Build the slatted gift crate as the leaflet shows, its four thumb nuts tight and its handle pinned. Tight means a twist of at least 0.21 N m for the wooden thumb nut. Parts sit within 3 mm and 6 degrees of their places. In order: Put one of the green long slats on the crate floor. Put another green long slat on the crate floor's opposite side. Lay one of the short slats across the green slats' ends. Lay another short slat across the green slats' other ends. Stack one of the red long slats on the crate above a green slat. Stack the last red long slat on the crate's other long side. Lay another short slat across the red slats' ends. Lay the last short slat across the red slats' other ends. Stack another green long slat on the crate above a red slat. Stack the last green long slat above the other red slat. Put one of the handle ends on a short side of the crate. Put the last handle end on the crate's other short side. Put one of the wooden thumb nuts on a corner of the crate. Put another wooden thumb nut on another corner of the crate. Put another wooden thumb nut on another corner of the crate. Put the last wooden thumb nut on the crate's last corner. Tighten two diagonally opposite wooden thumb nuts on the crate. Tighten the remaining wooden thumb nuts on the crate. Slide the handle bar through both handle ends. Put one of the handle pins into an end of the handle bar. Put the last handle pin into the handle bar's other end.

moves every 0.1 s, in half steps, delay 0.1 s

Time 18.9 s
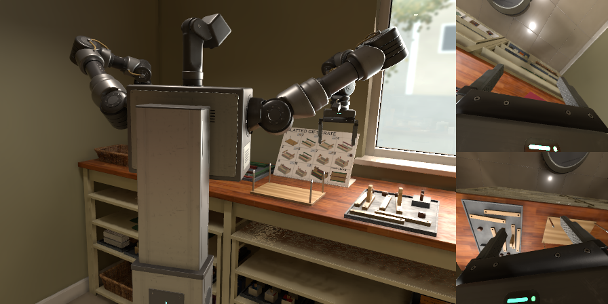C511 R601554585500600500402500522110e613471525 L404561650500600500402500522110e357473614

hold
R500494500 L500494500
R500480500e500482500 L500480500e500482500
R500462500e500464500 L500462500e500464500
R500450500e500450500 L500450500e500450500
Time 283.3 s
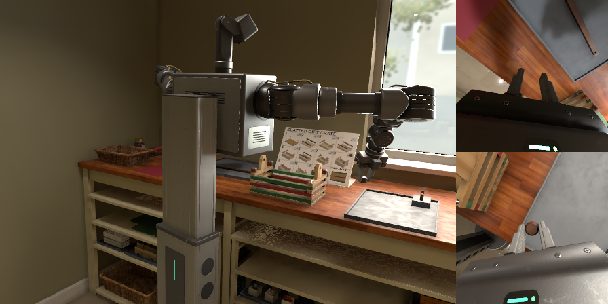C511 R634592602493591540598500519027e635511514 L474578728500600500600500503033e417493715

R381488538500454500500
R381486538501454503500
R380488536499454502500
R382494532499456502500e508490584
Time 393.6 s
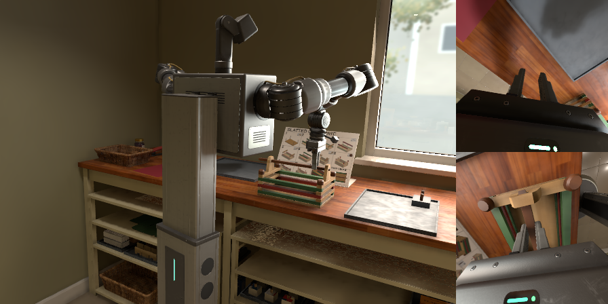C511 R597591639500600500446500416015e621493590 L475577728500600500600500503029e418491715

hold
hold
R506500496
R511500494
R517500490
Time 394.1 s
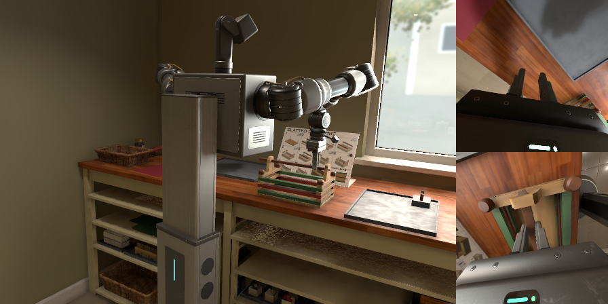C511 R598591639500600500446500416015e621493590 L475577728500600500600500503029e418491715

R518500488
R519500486
R516500487
R512500492
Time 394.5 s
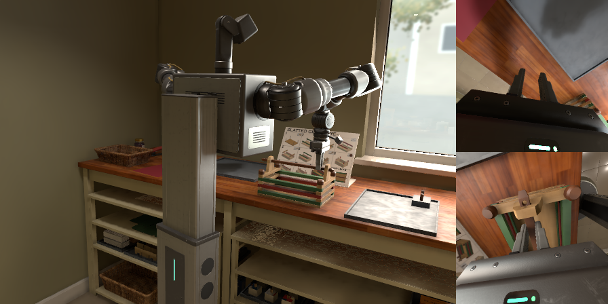C511 R601591637500600500446500416015e623493587 L475577728500600500600500503029e418491715

R507500494
R503500497
hold
hold
R500500500500500500514
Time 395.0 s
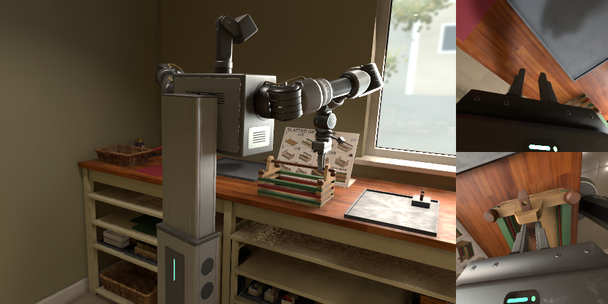C511 R603591636500600501446500416015e624493586 L475577728500600500600500503029e418491715

R500500500500500500513
hold
hold
hold
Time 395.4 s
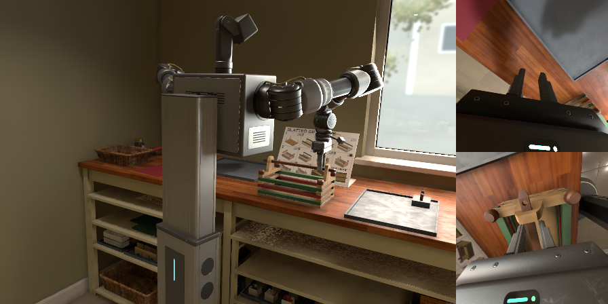C511 R603591636500600500446500416028e624493586 L475577728500600500600500503029e418491715

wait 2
R500488500
R500476500
R500456500
R497444501
R497450501
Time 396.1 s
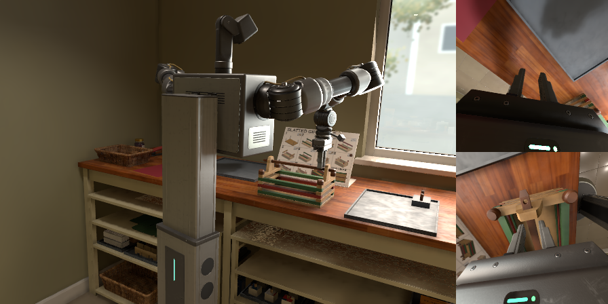C511 R603587636500600500446500416028e624491585 L475578728500600500600500503029e418491715

R498466499
R501486498
hold
R501500498
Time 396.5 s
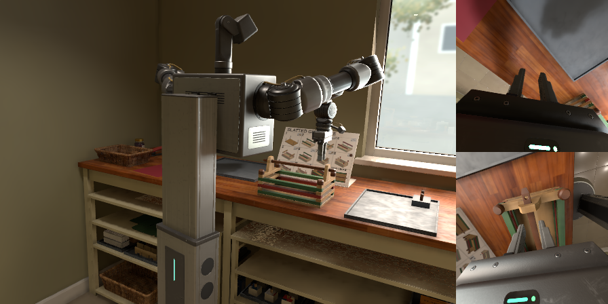C511 R602580636500600501446501416028e623486583 L475577728500600500600499503029e418491715

hold
hold
B500500503
B500500513
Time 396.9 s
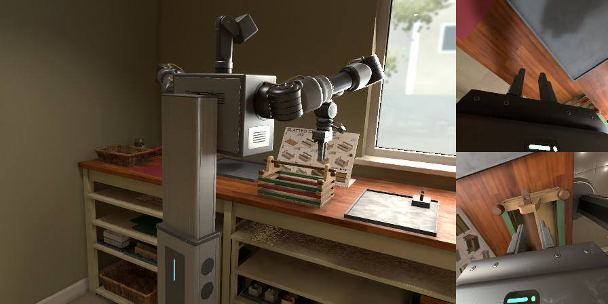C511 R603580636500600500446500416028e623486583 L475577728500600500600500503029e418491715

B500500528
R497500503 L496500500 B500500543
L493500501500498500500 B500500555
R494498504 B500500565
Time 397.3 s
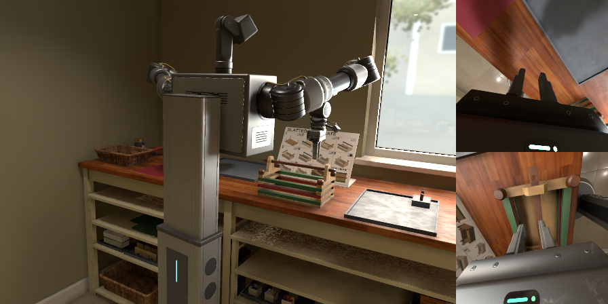C511 R597580646500600501454500411028e622486593 L461577726500600500599500512029e408491710

R496498502 L496500500 B500500571
L498500499 B500500576
B500500576
B500500574
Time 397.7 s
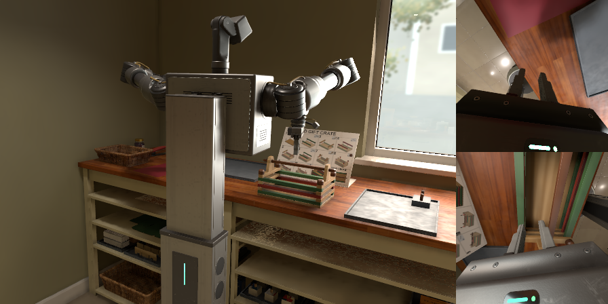C511 R578580668500600500473500404028e614486620 L428577718500600500594500533029e382491692

B500500568
B500500560
B500500549
B500500536
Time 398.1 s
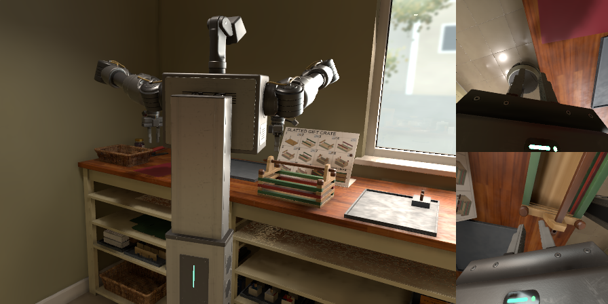C511 R557580684500600500492500400028e602486645 L401578705500600500586500550029e359491669

L504498499 B500500521
R506500498 L506498501
L507498503
Le505492504
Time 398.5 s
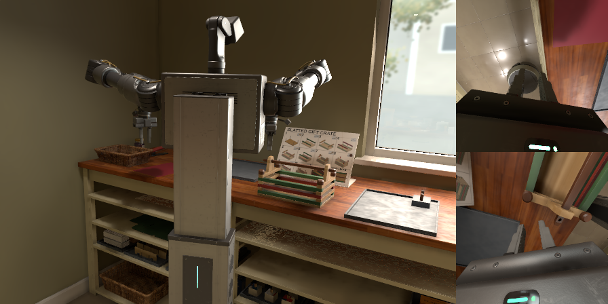C511 R551580688500600500497500400028e596486654 L394577700500600500584500555029e353491660

hold
hold
hold
R520502490499502498500
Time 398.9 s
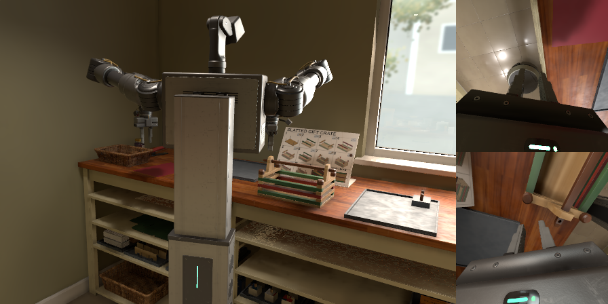C511 R552580688500600500497500400028e597486653 L395577701500600500584500555029e354490660

R545506480500504497500
R583512468501508494500
R605512461500510493500
R619514454499512491500e574504445
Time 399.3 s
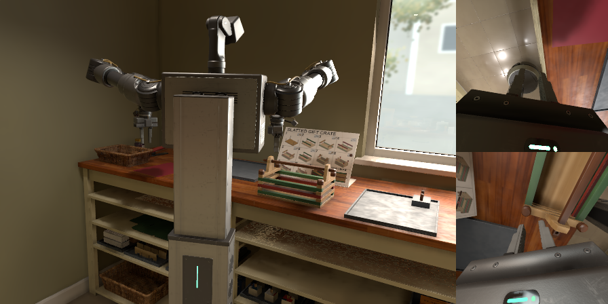C511 R559581685502600501495501400028e602487650 L395578701500600500584500555029e353490660

R619514454499510491500e570500440
R618514452499510491500
R618512452499512491500
R614512450497512490500
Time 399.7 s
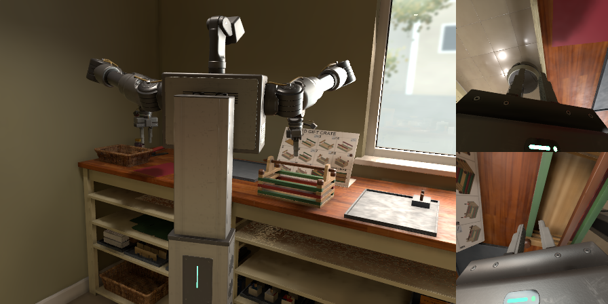C511 R585584675508600499486500401028e617487638 L395577701500600500584500555029e353490660

R613514451497512490500
R613516448497510490500e551510434
R615514447499512491500e551510427
R615512447499512491500e546512427
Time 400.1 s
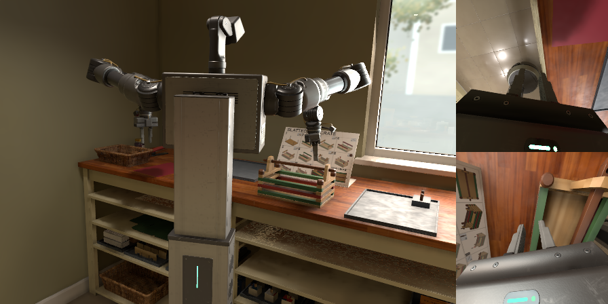C511 R607587665514599497479500402028e628490625 L395577701500600500584500555029e353490660

R614510450499512491500e540516432
R614514450497510490500e535518436
R615516452497510490500e530520439
R615520452496510491500e527520441
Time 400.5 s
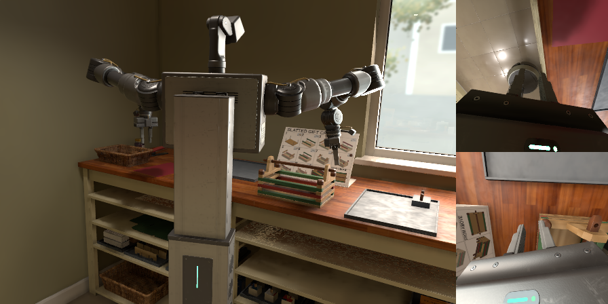C511 R629589655519598495471500404028e636493611 L395577701500600500584500555029e353490660

R621520452496512491500
R621518452496512491500
R618514452499512491500e519534452
R617510453497512490500
